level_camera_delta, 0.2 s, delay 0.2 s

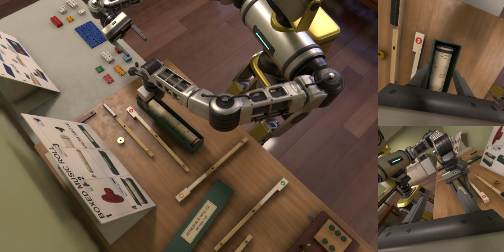R -172 820 753, 71 20 -68, -70 25 -66, 76. L -106 950 594, -7 100 7, 69 0 72, 60. Base. Camera 1805, 3 89 46, 100 -3 0

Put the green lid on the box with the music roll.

R500500500500500500500 L503467493500503500500 B500500500
